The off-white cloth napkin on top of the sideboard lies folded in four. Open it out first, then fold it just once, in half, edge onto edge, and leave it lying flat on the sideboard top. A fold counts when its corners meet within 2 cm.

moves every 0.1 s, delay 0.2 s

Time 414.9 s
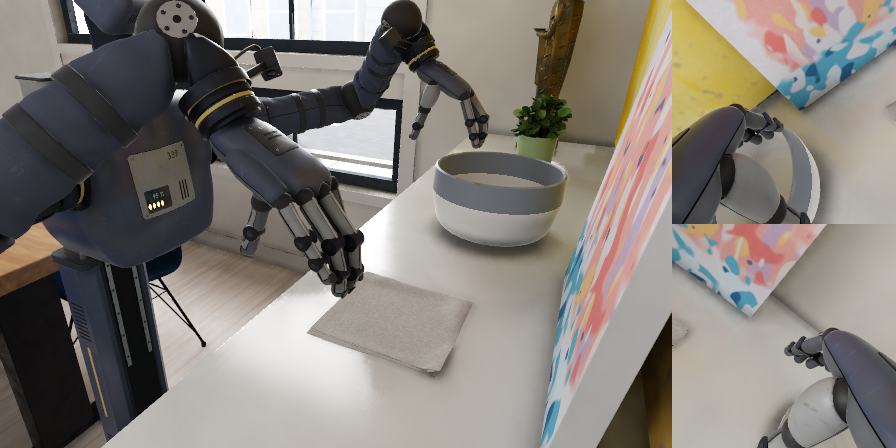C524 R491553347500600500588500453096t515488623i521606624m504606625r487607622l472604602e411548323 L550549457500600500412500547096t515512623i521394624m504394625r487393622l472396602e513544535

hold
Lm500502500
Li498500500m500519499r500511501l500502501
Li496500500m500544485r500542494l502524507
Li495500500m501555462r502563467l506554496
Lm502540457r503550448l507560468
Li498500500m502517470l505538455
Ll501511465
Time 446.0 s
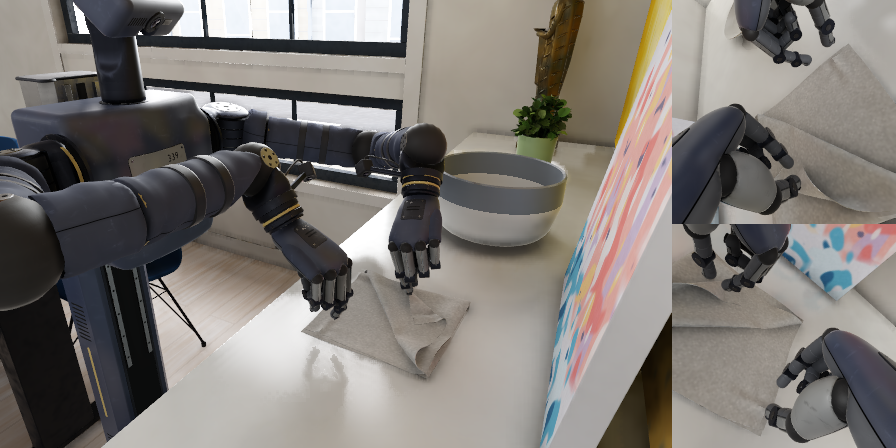C524 R496596389500600500585500448009t515530625i515564625m506544574r490540566l479539559e431544333 L528596406522597492536500593000t515465624i516443625m506456574r490460566l479461559e520569507

L491511507496491487500t500496499i500504499
L496512505496493488500t500491498i501509497m501500497r500500497l500500498
L502512502497496491500t502486495i503515494l501500497
L510508500499498495500t499503501i499495501m500500501r500500501l500500501
L514504499r500500502l500500502
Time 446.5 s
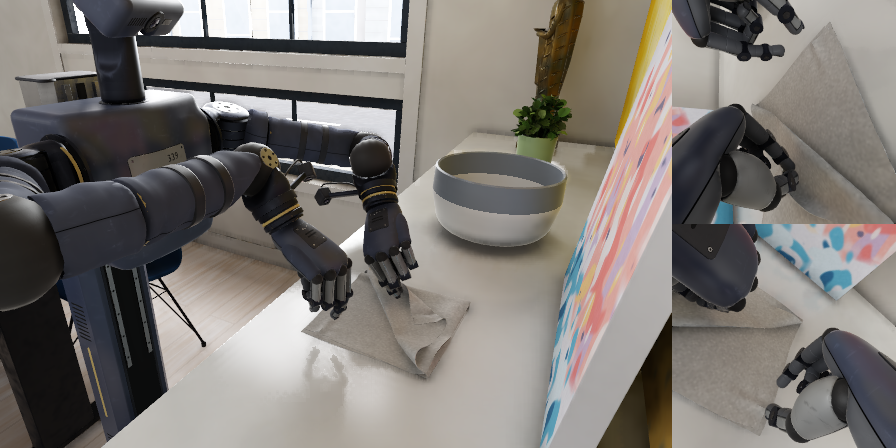C524 R496596389500600500585500448009t515530625i515564625m506544574r490540566l479539559e431544333 L526602409544589489524500597000t515459623i517449624m507456571r490460563l479461558e518572515

L516501498
L516500497500502501500t500502501r500500501
L516499496500504502500
L517499495501505504500t501495499i501504499m500501499r500500499l501500499
L517499494502506506500t501492498i501507498m500500497r500500497l501500497
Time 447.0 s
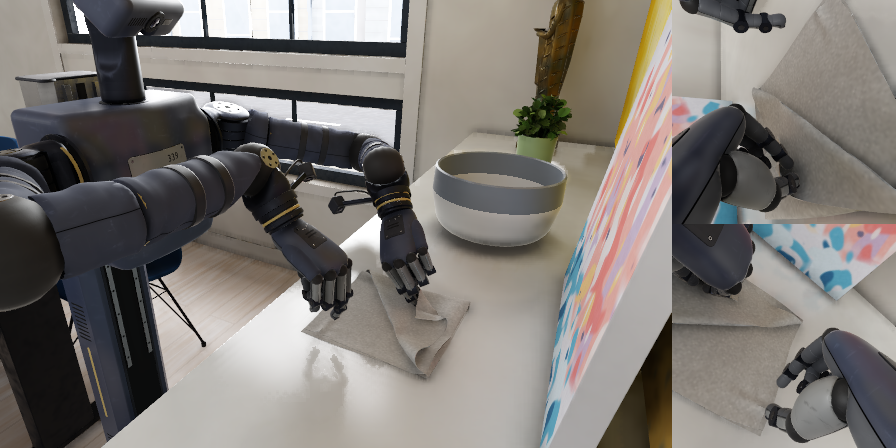C524 R496596389500600500585500448009t515530625i515564625m506544574r490540566l479539559e431544333 L534603408544589488526500597000t515463624i516443625m506456574r490460566l478461560e518572514

L516499494503507508500
L515499494504508511500t499504501i499497501m500500501r500500502l500500501
L514499493505508513500m500500502r500500502
L513499494506507514500t500504501
L510500495506506513500m500500501r500500501
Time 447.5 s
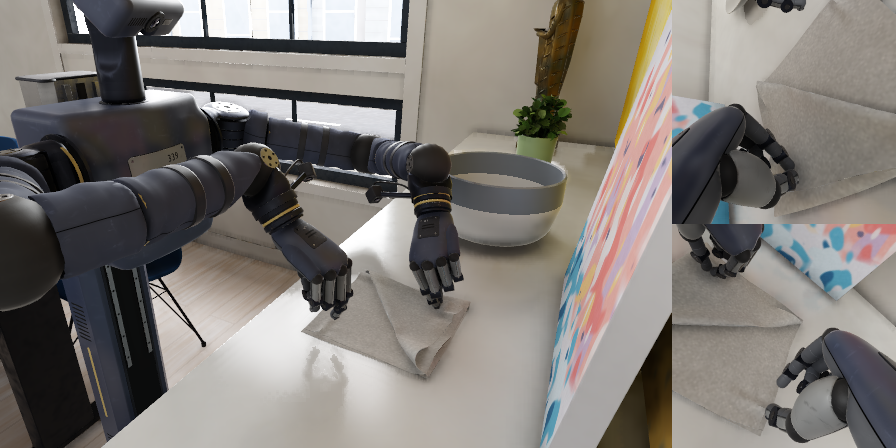C524 R496596389500600500585500448009t515530625i515564625m506544574r490540566l479539559e431544333 L542603405525596489539500592000t515462624i516445625m506456573r490460565l479461559e520571505

L505499497503504508500
hold
hold
hold
R499503501499500499500 L500498499501501501500t500504500i500495500
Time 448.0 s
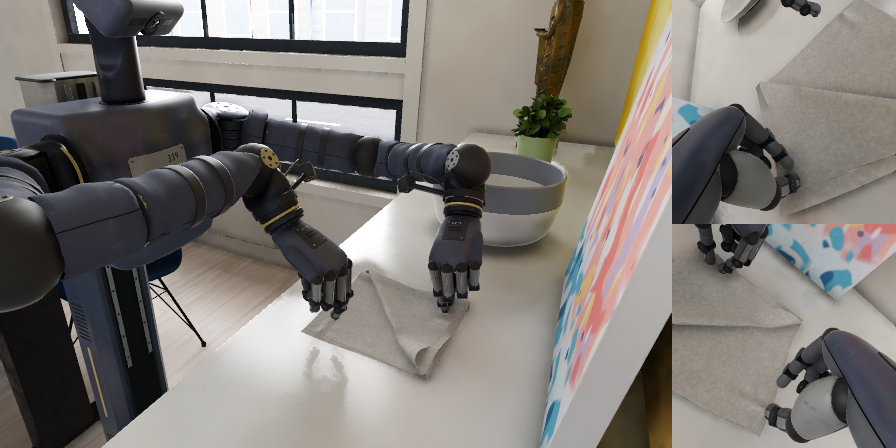C524 R496596389500600500585500448009t515530625i515564625m506544574r490540566l479539559e431544333 L545603404512599493545501590000t515463625i516444625m506456574r490460566l479461559e520570497

R498507502499500497500 L500496497501503502500t500508500i499492500
R498508502499500497500 L501495495501504503500
R499508501 L501497494501506504500
R499507501 L500499492502508505500
R500506500 L500501491503509506500
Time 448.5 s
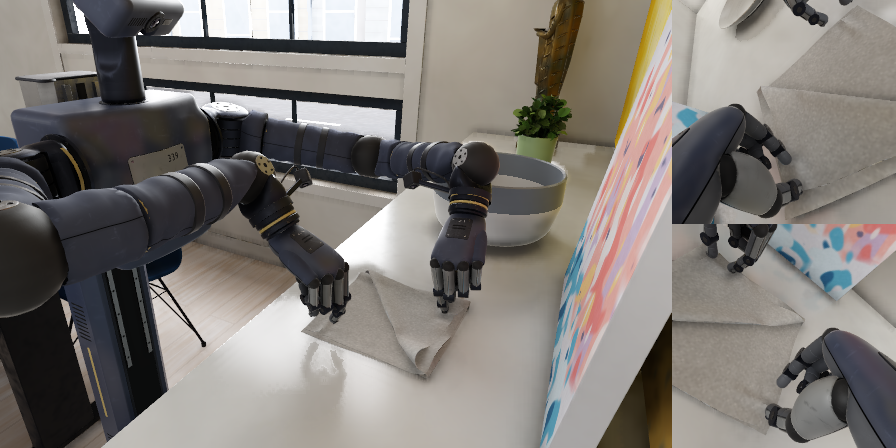C524 R496599389503600499585497448009t515530625i515564625m506544574r490540566l479539559e431546333 L545601402507600494550501586009t515471625i515436625m506456574r490460566l479461559e520568491

R500507500 L501502492502507505500
R500508500 L500504494501505504500
R500506501 L500505497501504502500
R500504501 L500505499
R499503500499500500500
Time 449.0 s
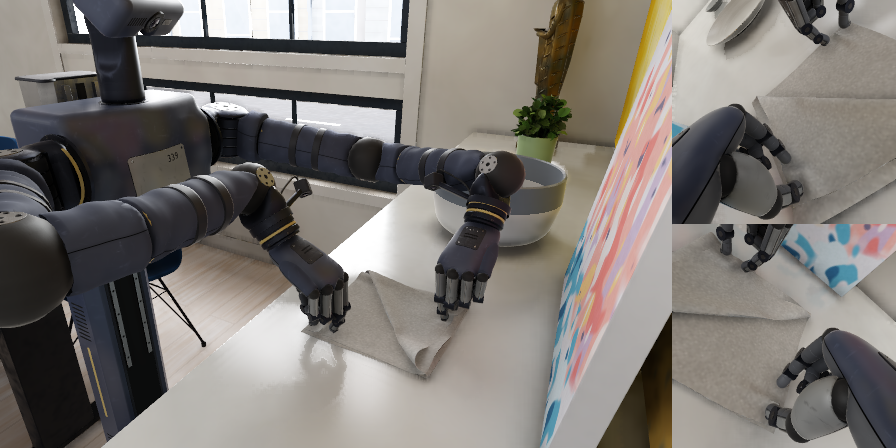C524 R496603390503600499585497448009t515530625i515564625m506544574r490540566l479539559e432549333 L545603398498600497560503580010t515471624i515436625m506456574r490460566l479461559e518567480

hold
R500500500
hold
Rt500505500i500496500 Lt500495500i500503500
Li500504500
Rt500505500i500495500 Lt500495500i500504500
Rt500501500i500499500 Lt500495500i501505500
